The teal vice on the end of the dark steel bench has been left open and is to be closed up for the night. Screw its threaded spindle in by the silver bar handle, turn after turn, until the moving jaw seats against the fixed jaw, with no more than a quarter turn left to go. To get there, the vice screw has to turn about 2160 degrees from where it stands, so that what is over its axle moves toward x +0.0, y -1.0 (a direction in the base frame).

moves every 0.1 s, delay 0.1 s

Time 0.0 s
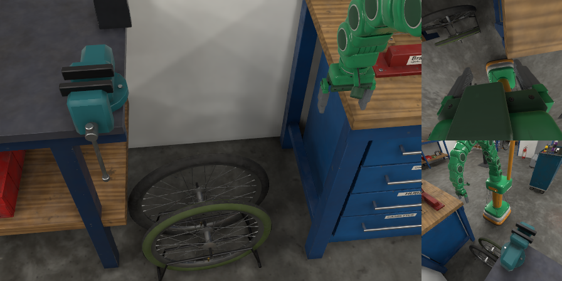C551 R577724456499600500600501510094e585612406

hold
R498499500501500501500
R495499499502499502500
R488500498503498504500
R481500496505498507500
R474501493508498510500
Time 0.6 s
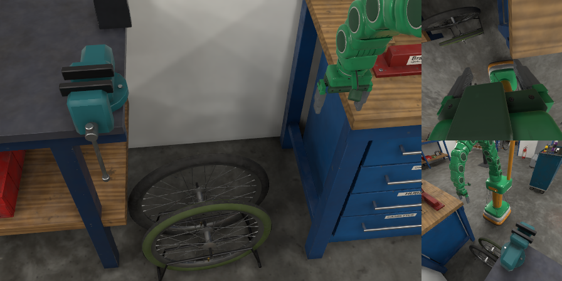C551 R573723455495600504599505511094e586611404

R467501491510497512500
R462500490511496513500
R460500489512496512500
R458499489513496512500
R459501488512496511500
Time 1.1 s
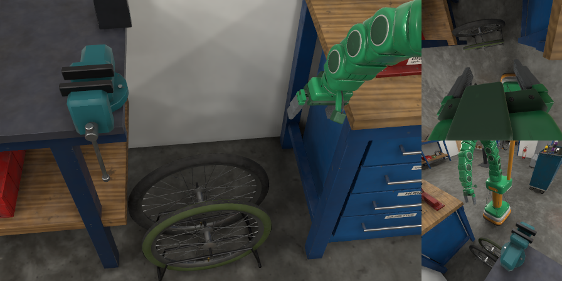C551 R554724450473594522595522520094e590610396

R459500489513497510500
R459500488513498509500
R460498489513498507500
R461499489513498506500
R461499490513498506500
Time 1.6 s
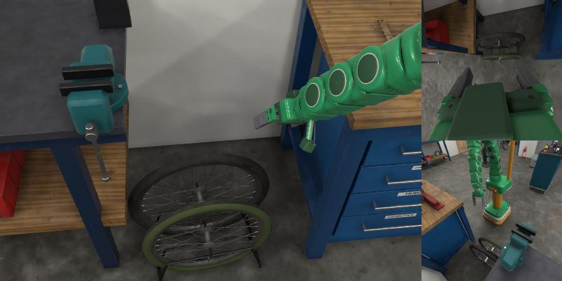C551 R532724444458581542590530531094e588614389

R460500488513498506500
R460500489513499505500
R461500489513500504460
R461500488514501503460
R461500489514501502460
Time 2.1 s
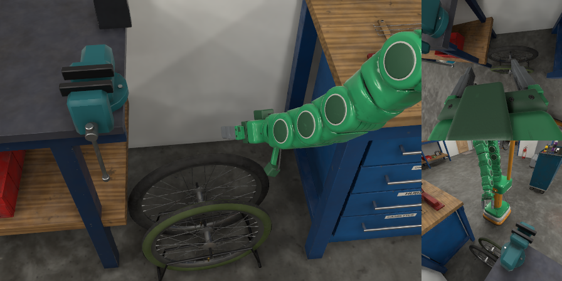C551 R510724438451565558587529540077e574620385

R461499490514502502460
R461498490514503502460
R461498489514504501460
R462499489515504500500
R462499488515505500500
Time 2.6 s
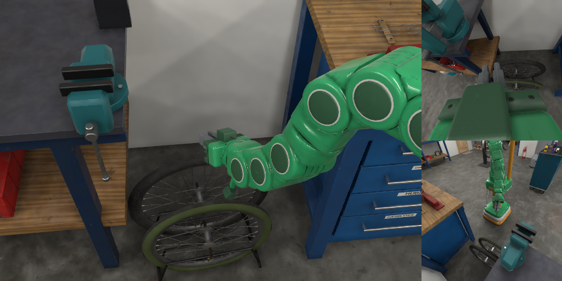C551 R489723431454547575588521542005e545627373

R462499488515506500500
R462498489515507500500e446527473
R462498488516509499500e446530472
R464498487516510499500
R466499487515511499500
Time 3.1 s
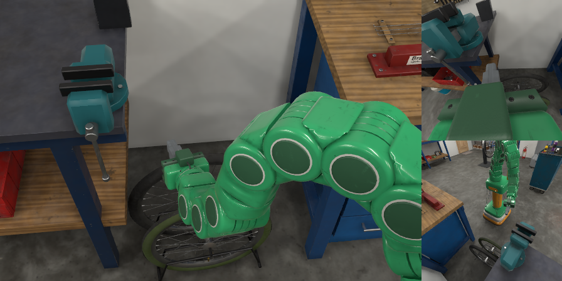C551 R469723425465526590594510533000e515640358

R468499488514511498500
R472499490513510498500
R478499490511509499500
R483499492509508499500
R487500493506505499500
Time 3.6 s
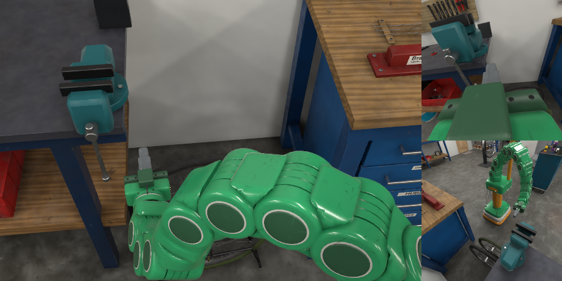C551 R455722420484505599599502516000e492656343

R492500496504503499500
R496500498502502499500
R498500499501501500500
hold
hold
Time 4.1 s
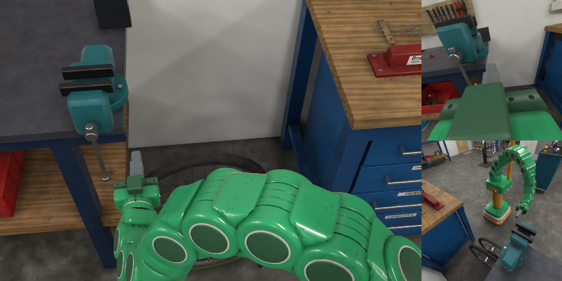C551 R452722418489500599599500511000e486661339

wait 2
R496501510
R492504520500499500500
R490509525500498500500
R489514526500497500500
R485521523500496500500
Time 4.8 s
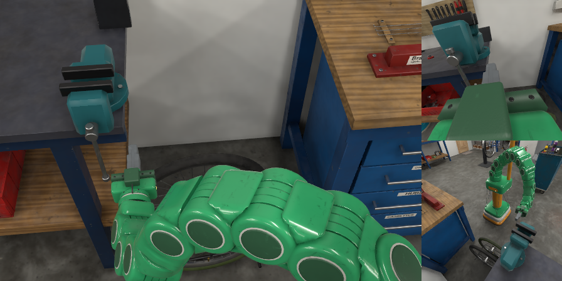C551 R449724426488500599599500512000e484664343

R481524519500494500500
R475522512500492500500
R472521506499491499500
R470519500499490499500
R467513497500489500500
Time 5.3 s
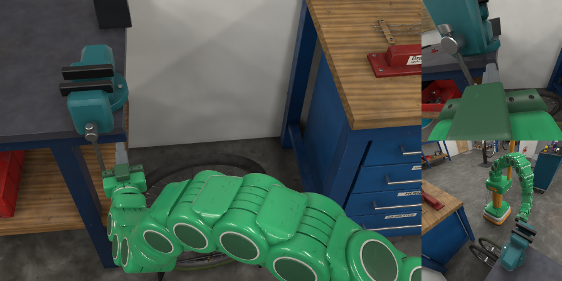C551 R437735434478500597597500522000e480677350

R463506496500488500500
R459501496499487500500
R454492496499486500500
R452482495500485499500
R455467495500485499500
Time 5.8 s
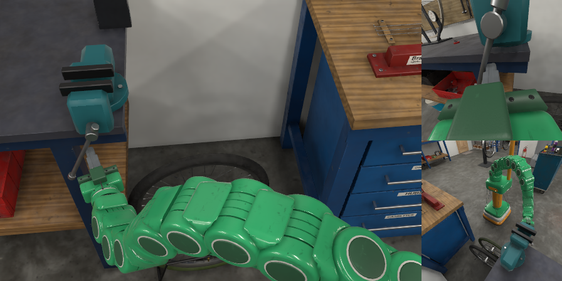C551 R416736433458500591591501542000e476681351

R460455495500487500500
R472442497500491500500
R488438499
R505436502500501500500
R521441504500506500500
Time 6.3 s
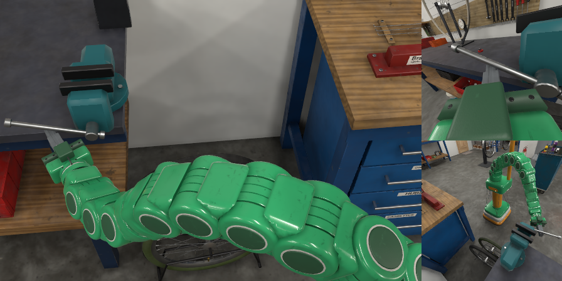C551 R400711431443500582582500557000e479663353

R536447505501511500500
R548460506501514500500
R557476507500517500500
R562492508500519500500
R561508508500519500500
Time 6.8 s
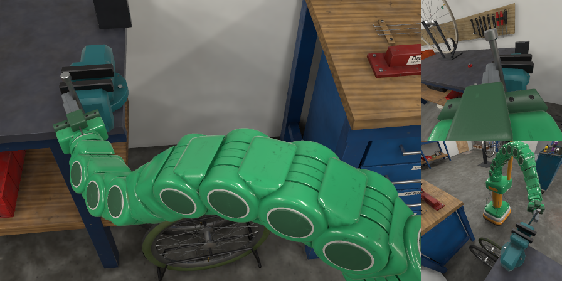C551 R420688433460500591591500540000e490641348

R559526507500518500500
R550542506500516500500
R538553504500513500500
R522561502500508500500
R507564501
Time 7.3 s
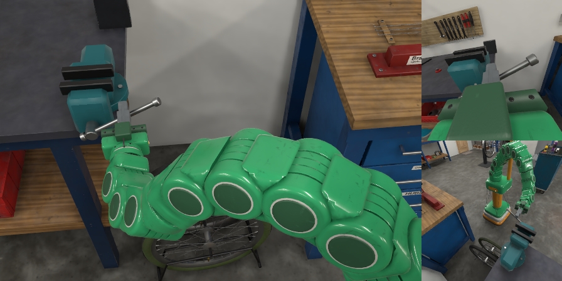C551 R447702437486500599599500514000e491649350

R490564499499498499500
R474556497500493500500
R460547496500488500500
R449536495499484500500
R442521494499482499500
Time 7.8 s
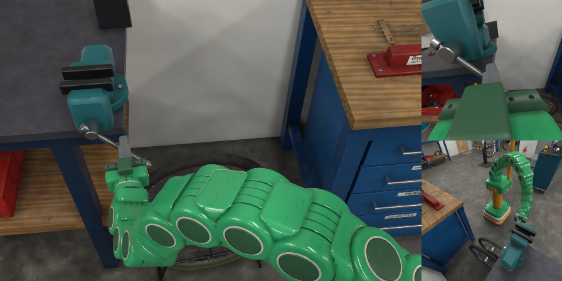C551 R438732437479499598598500521000e480675351

R439503494499481499500
R440486493499481500500
R446472493499483500500
R456457495500486499500
R468445497500489499500
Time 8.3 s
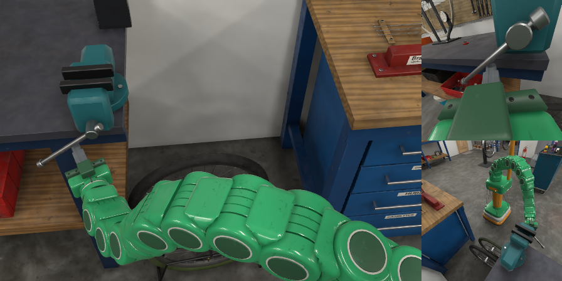C551 R408731434450500587587500550000e476678353

R485440499
R501436501500500500500
R517439503500505500500
R532444504501509500500
R546456507501513500500e523461494
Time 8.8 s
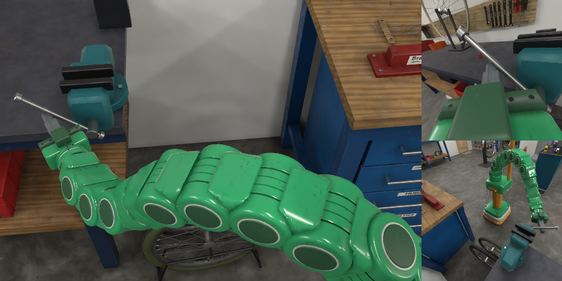C551 R403700433445501584584500555000e483654352

R555470508500517501500e521470496
R561490508500519500500e517483497
R563503508500519500500e512495500
R560522507500519500500e506509503
R553538506500517500500
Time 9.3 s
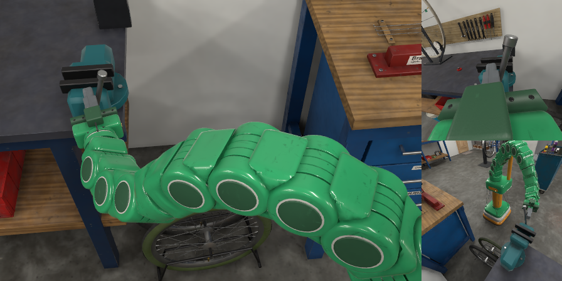C551 R431688436470500595595500530000e493640350

R539550505500513500500
R528559504500510500500
R510563501500504500500
R494564499500499500500
R478558498500494500500
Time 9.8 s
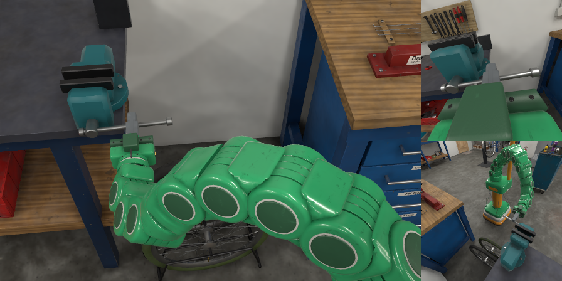C551 R449714439488500599599500512000e488658353

R464551497499490500500
R452537495499486500500
R444525494499483499500
R440506494500481500500
R440492494499481500500
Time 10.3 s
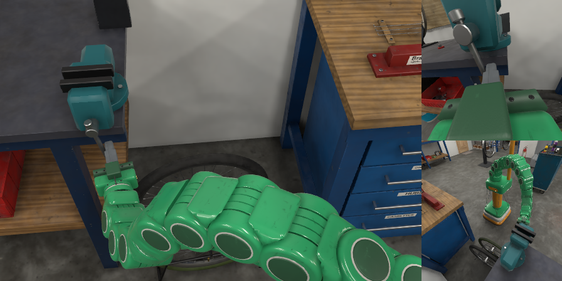C551 R427737437469499595595500531000e478680352

R445475494499482499500
R453460495500485499500
R467448496500489500500
R480442498499493500500
R497437500500498500500
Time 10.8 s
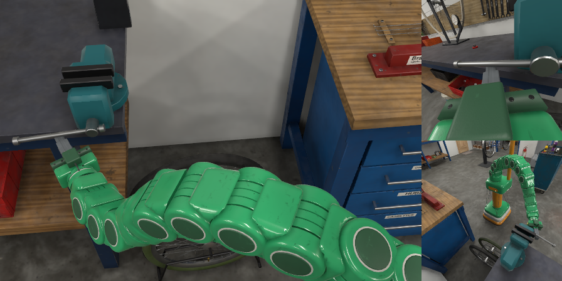C551 R401721434445500583583500555000e478672355

R513437503500503500500
R530446505500508500500
R542453506500513500500
R553468507500516500500
R561483508500519500500
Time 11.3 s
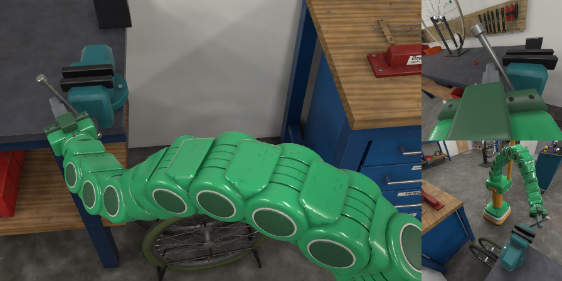C551 R410691435451500587587500549000e487646352

R562502508500520500500
R561517508500519500500
R554535507500517500500
R544548506500515500500
R530558504500510500500
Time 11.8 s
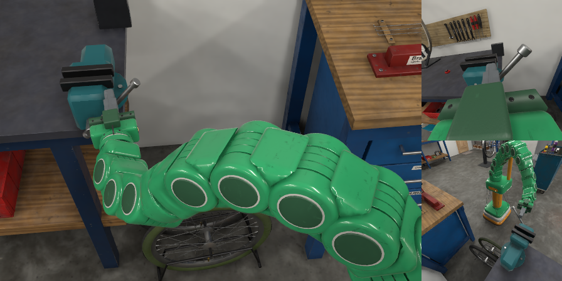C551 R441694439480500598598500520000e493643351

R516561502500506500500
R502557500499502500500
R493548499500498500500
R490534499500497500500
R491523499499497499500
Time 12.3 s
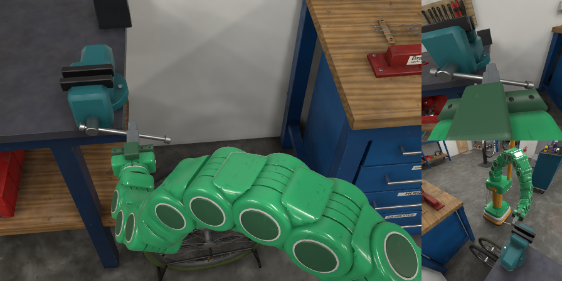C551 R447723440487499599599500513000e485666353

R495511499
R499505499
hold
R501501500500500500500
R499502500
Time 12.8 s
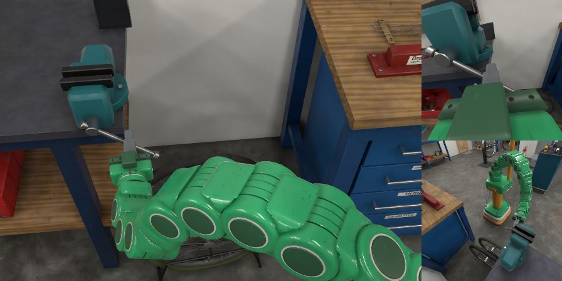C551 R444728440484500599599500516000e483671353

R493508499500498500500
R484516498500495500500
R471521497500491500500
R459521497499488500500
R447511496499484500500
